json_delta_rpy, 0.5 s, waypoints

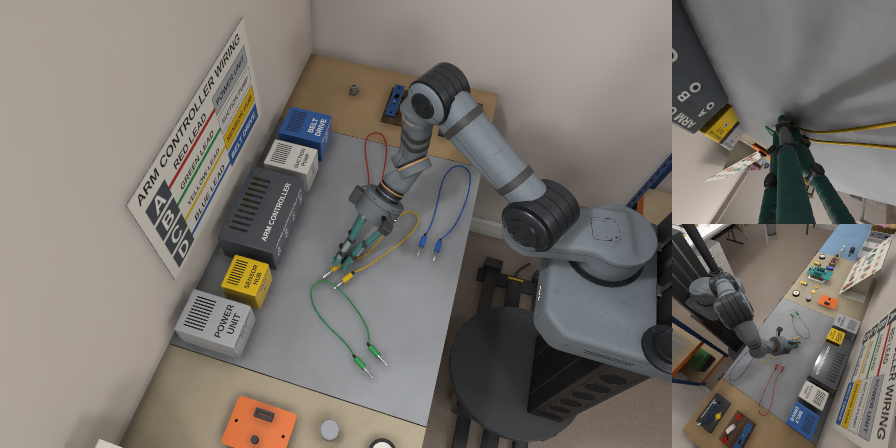R 583 70 821, 36 63 -69, -34 -59 -73, 16. Camera 413 615 1963, 16 -48 -86, -95 -30 -1

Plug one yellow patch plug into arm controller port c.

{"arm": {"position": {"x": 10.0, "y": -11.8, "z": 47.1}, "rotation": {"roll": -0.2, "pitch": 0.1, "yaw": -13.7}, "grip": 0.07}}
